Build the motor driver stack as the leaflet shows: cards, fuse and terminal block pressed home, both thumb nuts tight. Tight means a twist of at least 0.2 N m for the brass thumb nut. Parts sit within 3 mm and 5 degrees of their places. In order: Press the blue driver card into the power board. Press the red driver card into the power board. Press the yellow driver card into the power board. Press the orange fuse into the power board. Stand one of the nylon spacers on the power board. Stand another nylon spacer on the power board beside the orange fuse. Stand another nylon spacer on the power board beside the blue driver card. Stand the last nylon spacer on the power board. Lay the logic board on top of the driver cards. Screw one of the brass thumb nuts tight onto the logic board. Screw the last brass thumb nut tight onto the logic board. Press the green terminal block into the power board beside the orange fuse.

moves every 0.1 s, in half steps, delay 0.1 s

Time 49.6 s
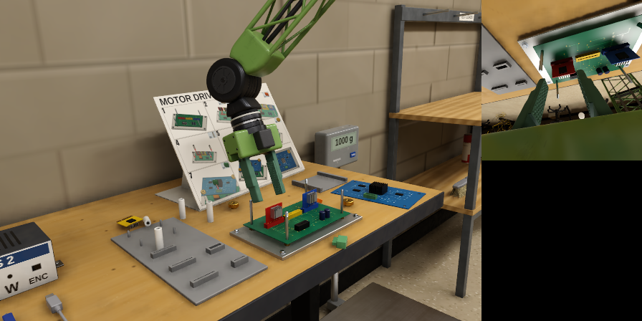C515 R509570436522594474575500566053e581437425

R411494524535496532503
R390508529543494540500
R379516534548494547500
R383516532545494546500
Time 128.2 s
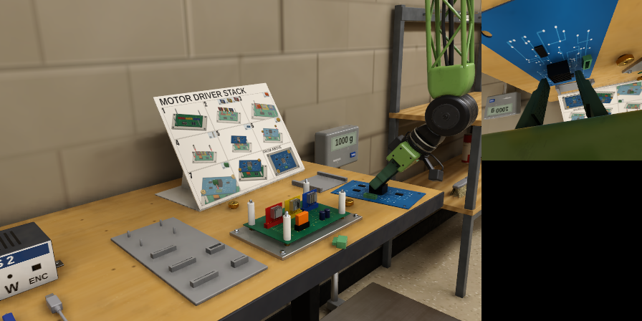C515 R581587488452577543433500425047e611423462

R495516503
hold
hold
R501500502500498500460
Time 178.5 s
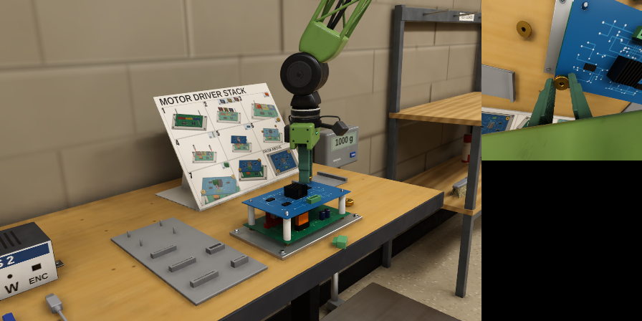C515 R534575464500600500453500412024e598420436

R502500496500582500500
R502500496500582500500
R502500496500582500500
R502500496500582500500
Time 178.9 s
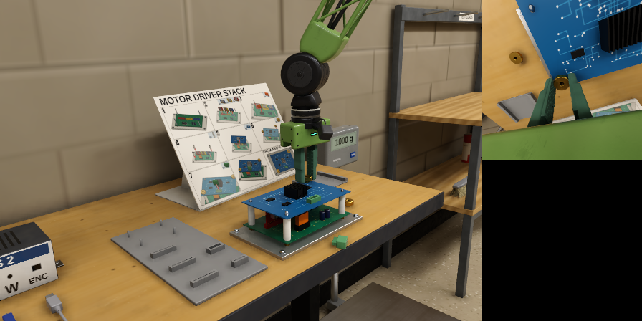C515 R534575464500600501411500455024e598420435

R502500496499582498500
R500500497497580500500
R500500497498580501500
R500500497500582500500
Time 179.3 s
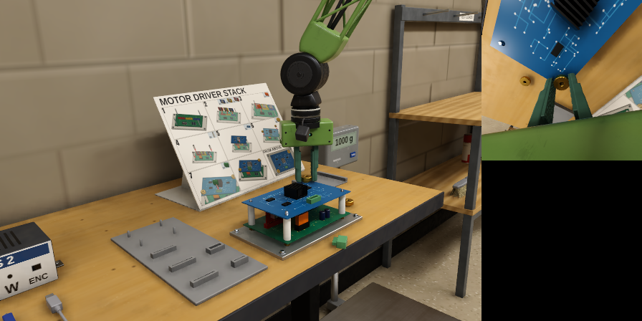C515 R534575464500600500401500513024e598420436

R500500497500582500500
R500500497500582500500
R500500497500582500500
R500500497500582500500
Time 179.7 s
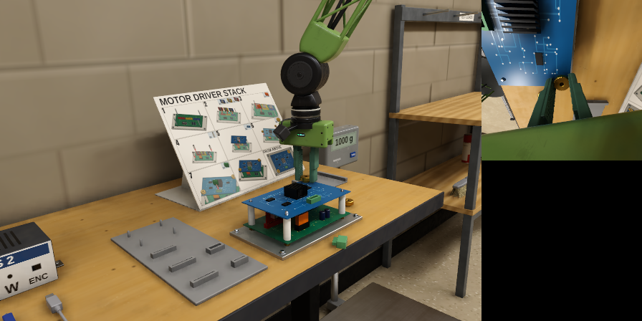C515 R534575464500600500425500567024e598420435

R500500497500584500500
R502500499500584500500
R502500499500570500500
R503500498500552500500
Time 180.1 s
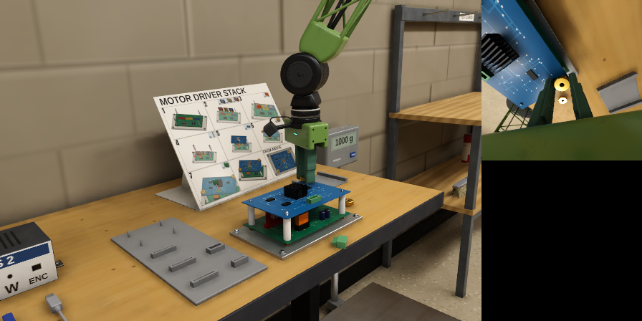C515 R534575464500600500474500596025e598420435

R502500499500536500500
R500500497499526498500
R500500497499516498500
hold
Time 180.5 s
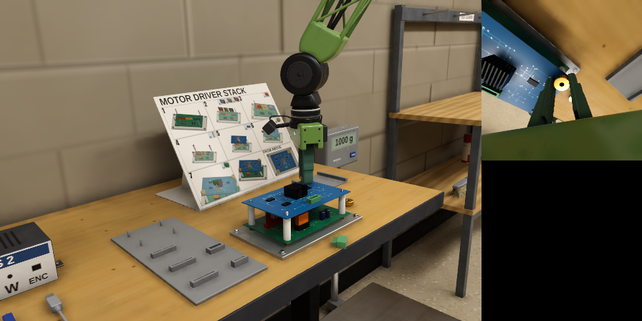C515 R534575464501600500494500600024e598420435

hold
R502500499500514500500
R502500499500526500500
R500500497498522501500
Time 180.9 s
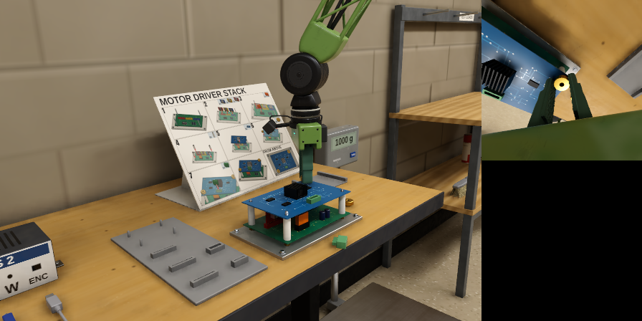C515 R534575464500600500504500600024e598420435

hold
R500500497500502500500
hold
hold
R500500497500514500500
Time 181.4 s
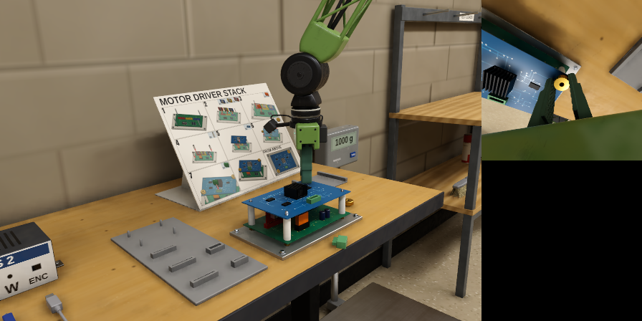C515 R534575464500600500508500600024e598420436

R500500497500526500500
R500500497500520500500
hold
hold
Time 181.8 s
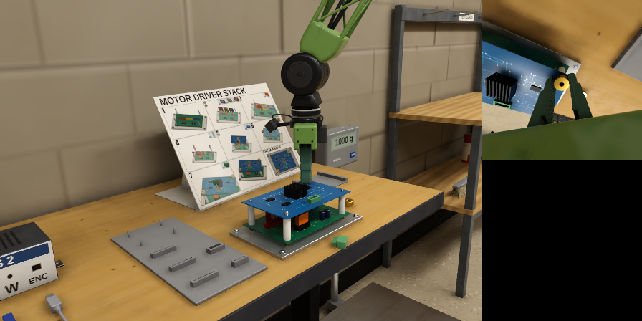C515 R534575464500600501520499598024e598420435

R500500500
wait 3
R500500497500500500510
R500500497500500500509
hold
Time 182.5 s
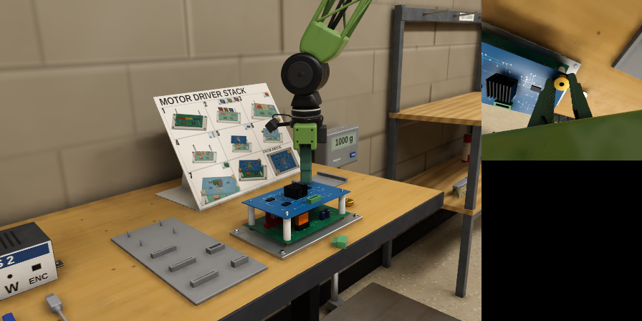C515 R534575464500600501521499598032e598420435

hold
R500500503500498500500
R500500500500476500500
R500500500499446498500
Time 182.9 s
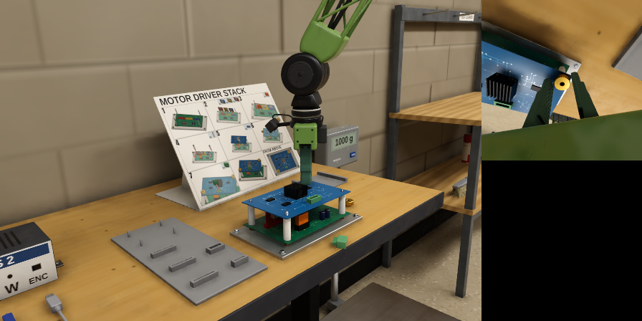C515 R534575464500600501514499599033e598420435

R499500498499430498500
R500500500500422500500
R502500499500418500500
R500500500500418500500
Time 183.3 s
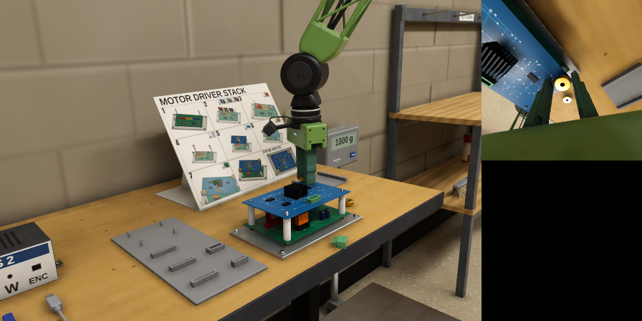C515 R534575464500600500459500591033e598420435

R498500501500418500500
R500500500500418500500
R500500500500418500500
R500500500500418500500
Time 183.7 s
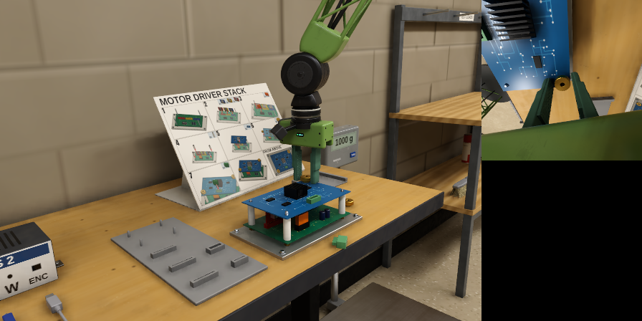C515 R534575464500600501414500551033e598420435

R500500500499418498500
R500500500499418498500
R500500500500418500500
R502500499500418500500
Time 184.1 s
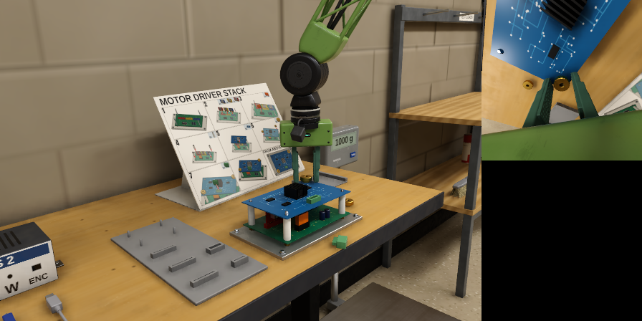C515 R534575464500600500400500493033e598420435

R500500500500424500500
R498500501500454500500
hold
hold
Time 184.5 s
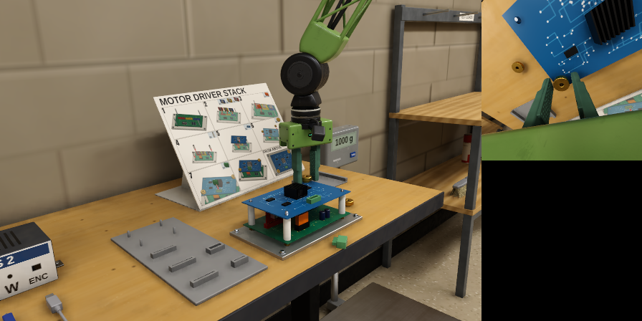C515 R534575464500600500409500459033e598420435

R500502500500500500467
hold
hold
hold
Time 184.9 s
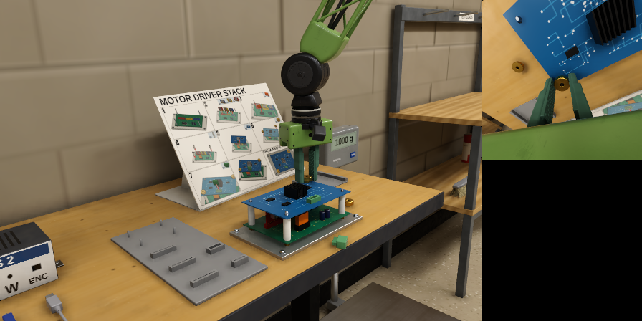C515 R534575464500600500409500459025e598420435

R500500500500508500500
R500498500500538500500
R500498500500568500500
R500500500500580500500
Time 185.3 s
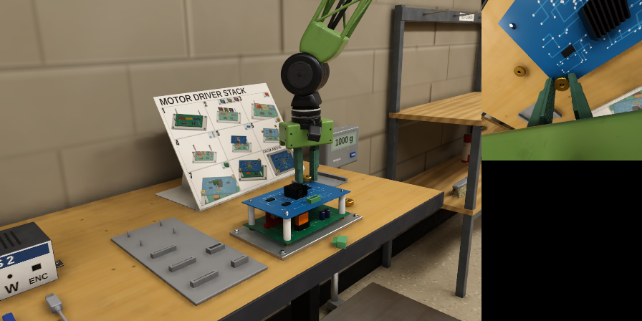C515 R534575464500600500401500483025e598420435

R500500500500582500500
R500500500500584500500
R500500500500584500500
R500500500500582500500
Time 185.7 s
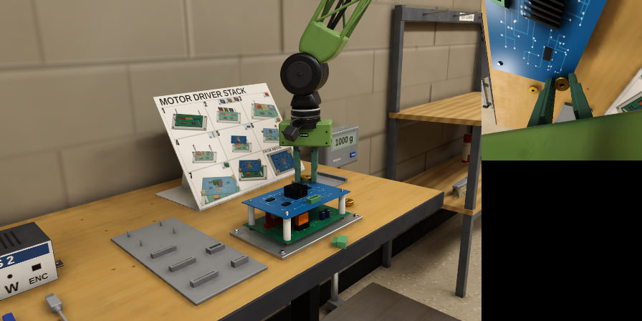C515 R534575464500600500409500542026e598420435

R502500499500582500500
R502500499500582500500
R502500499500584500500
R502500499500584500500
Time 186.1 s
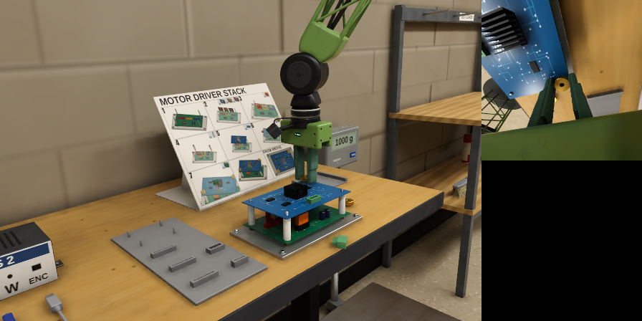C515 R534575464500600500449500586025e598420435

R502500499500570500500
R502500499500552500500
R502500499500536500500
R500500497500526500500
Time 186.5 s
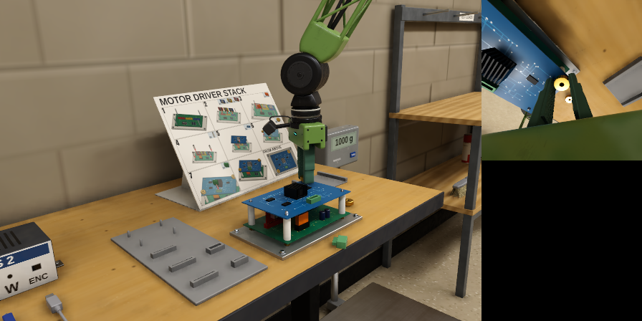C515 R534575464500600500487500599025e598420435

R500500497500516500500
hold
hold
R500500497499514498500
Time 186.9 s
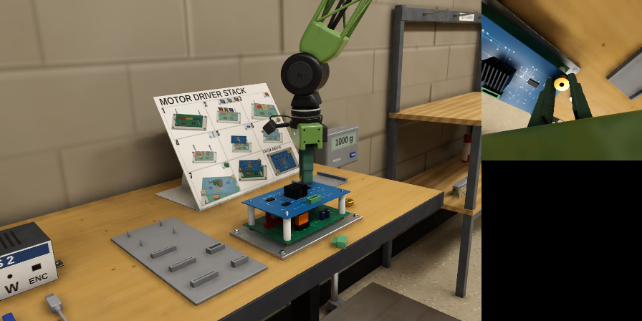C515 R534575464500600501494499600024e598420435

R500500497499526498500
R500500497500522500500
hold
hold
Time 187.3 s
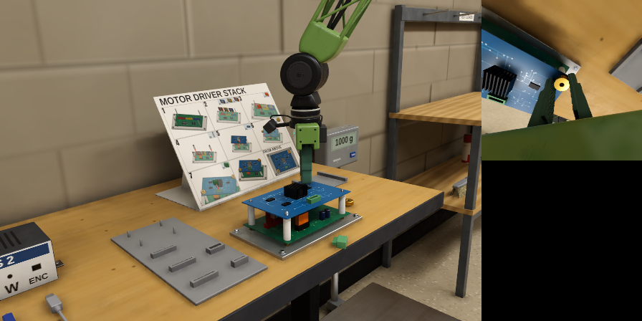C515 R534575464500600501508499600024e598420435

R500500497500514500500
R500500497498526501500
R500500497498520501500
hold
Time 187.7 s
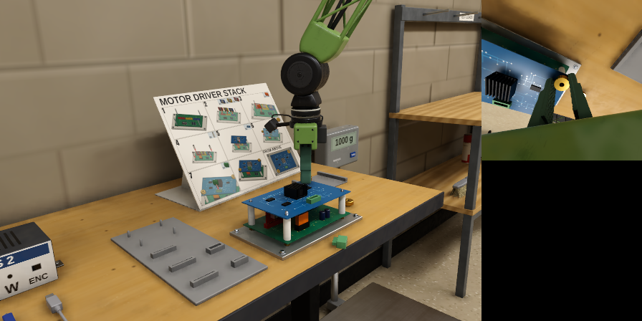C515 R534575464500600500520500598024e598420436

hold
R500500500
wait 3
R500500497500500500510
R502500499500500500509
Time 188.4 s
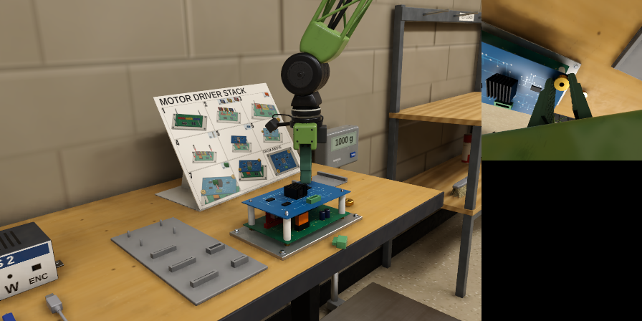C515 R534575464500600500521500598027e598420435

R500500500
hold
R500500500500498500500
R500500500500472500500
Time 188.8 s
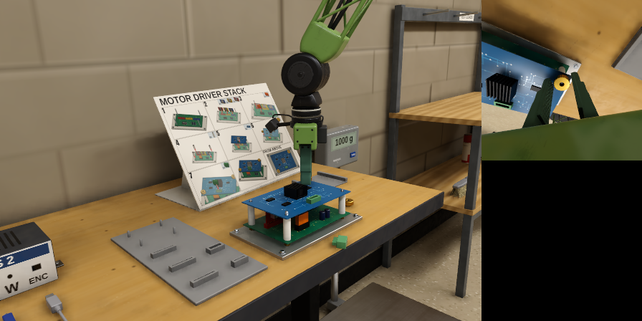C515 R534575464500600500520500598033e598420436

R499500498499440498500
R499500498499422498500
R502500499500418500500
R502500499500418500500
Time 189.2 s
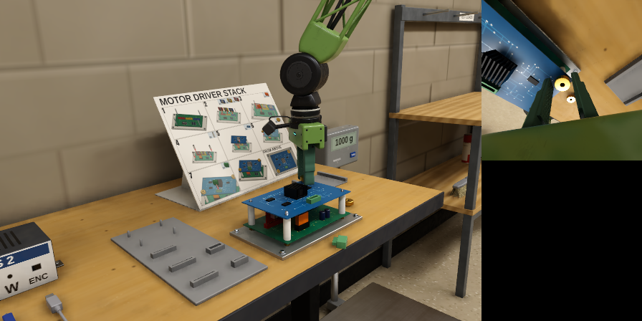C515 R534575464500600500469500595033e598420435

R500500500500418500500
R498500501500418500500
R500498500500418500500
R500500500500416500500
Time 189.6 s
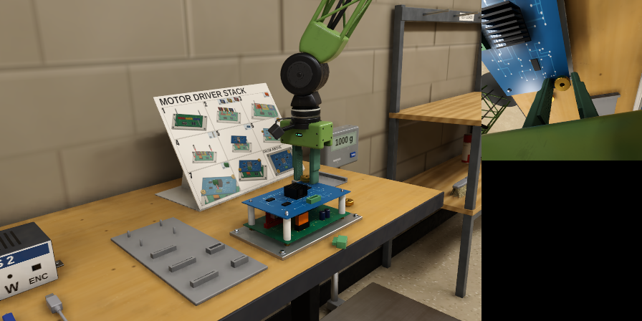C515 R534575464500600500421500561033e598420435

R500500500500416500500
R500500500500418500500
R500500500500418500500
R500500500500418500500
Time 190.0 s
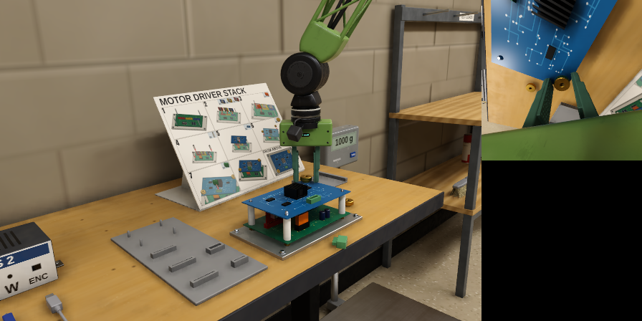C515 R534575464500600500400500504033e598420435

R500500500500418500500
R500500500500434500500
R500500500500464500500
hold
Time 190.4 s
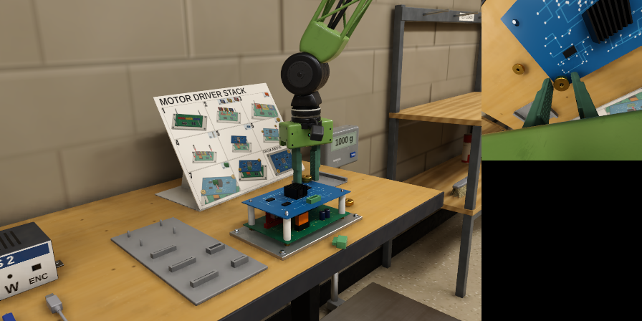C515 R534575464500600500409500459033e598420435

hold
R500500500500502500467
hold
hold
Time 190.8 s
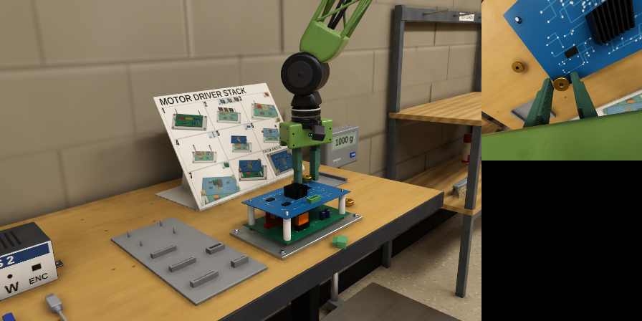C515 R534575464500600500409500459025e598420435

hold
hold
hold
R500500500500514500500
R500500500500546500500
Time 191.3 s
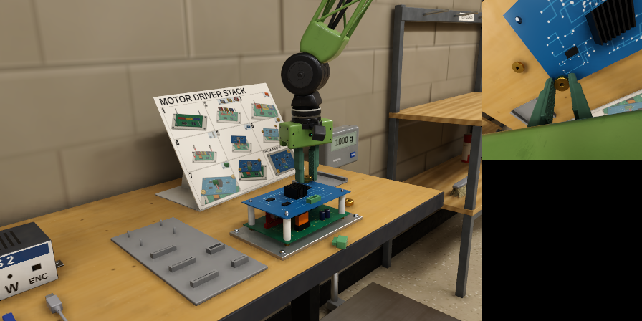C515 R534575464500600500408500460025e598420435

R500500500500574500500
R500500500500582500500
R500500500500582500500
R500500500500584500500
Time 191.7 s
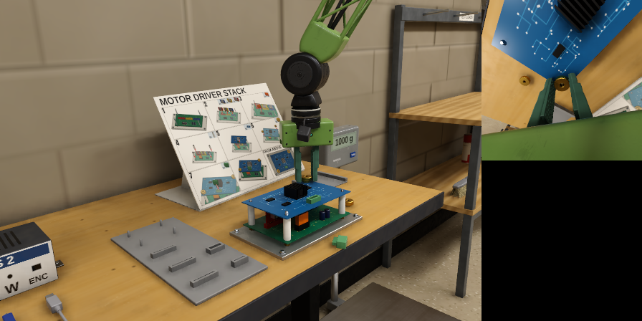C515 R534575464500600500400500509025e598420435

R500500500500584500500
R500500500500582500500
R502500499500582500500
R502500499500582500500
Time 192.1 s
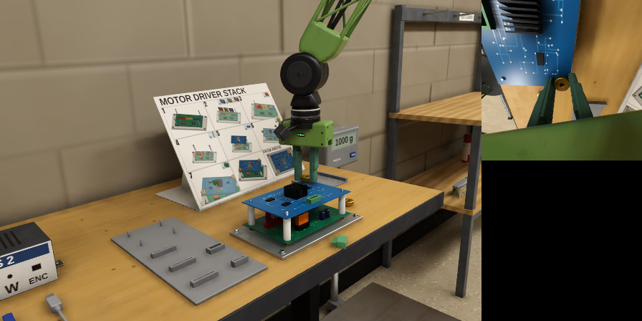C515 R534575464500600500424500564025e598420435

R502500499500584500500
R503500500500582500500
R502500499500566500500
R502500499500548500500
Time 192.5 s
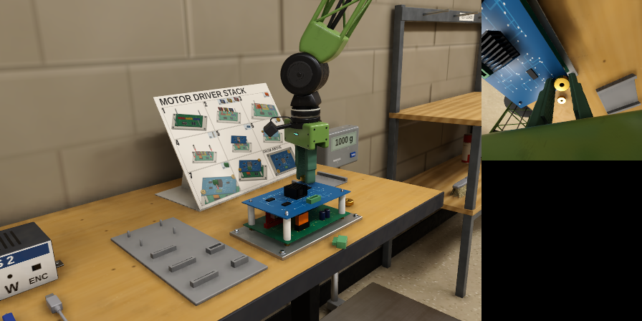C515 R534575464500600500472500596025e598420435

R500500497500532500500
R502500499500522500500
R500500497499512498500
hold
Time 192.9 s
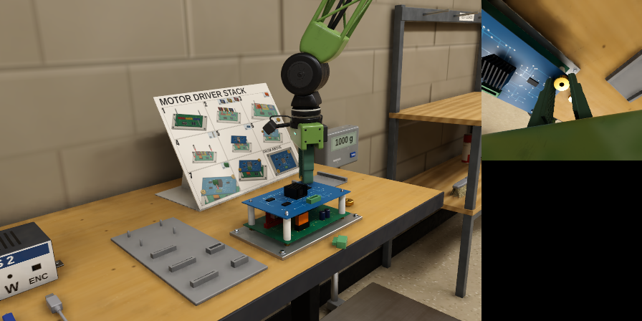C515 R534575464500600500494500600024e598420435

hold
R500500497500514500500
R500500497500526500500
R500500497500520500500
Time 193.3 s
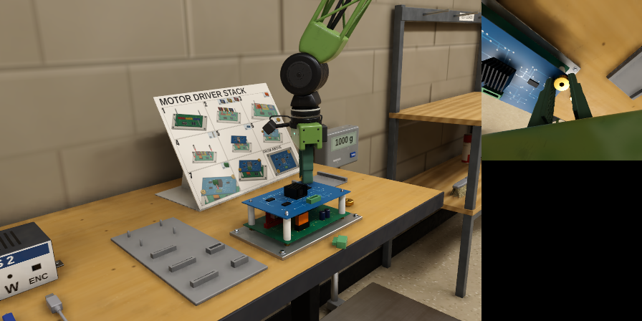C515 R534575464500600500501500600024e598420435

R500500497498508501500
hold
hold
R500500497500514500500
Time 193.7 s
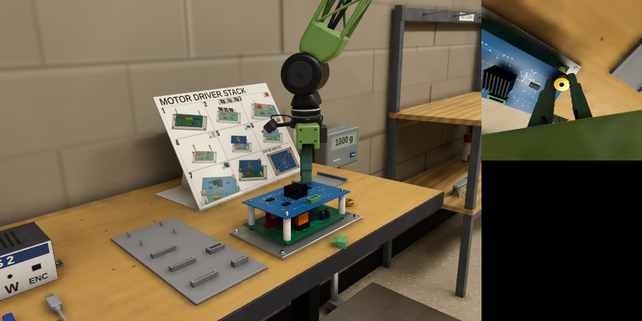C515 R534575464500600500507500600024e598420436

R500500497500526500500
R500500497499520498500
R500500497499508498500
hold
